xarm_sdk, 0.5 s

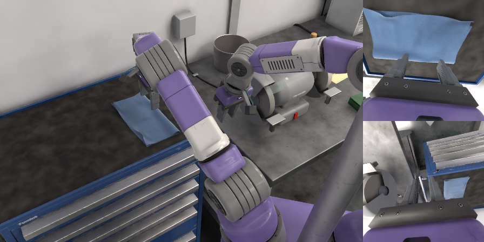R 336 235 1096, 15 15 -98, -71 71 0, 30. L 437 513 1023, 2 1 -100, 73 68 2, 74. Camera -445 188 1808, 70 17 -69, 23 -97 0
right.set_servo_cartesian([336.1, 235.2, 1096.1, -179.9, 12.2, -134.9])
right.set_gripper_position(270)
left.set_servo_cartesian([437.3, 513.1, 1022.9, 178.7, 0.2, 133.1])
left.set_gripper_position(672)

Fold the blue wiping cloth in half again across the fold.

right.set_servo_cartesian([336.0, 235.1, 1096.2, -179.9, 12.3, -134.9])
left.set_servo_cartesian([349.0, 454.0, 1023.4, 177.7, 0.0, 136.5])
left.set_gripper_position(303)
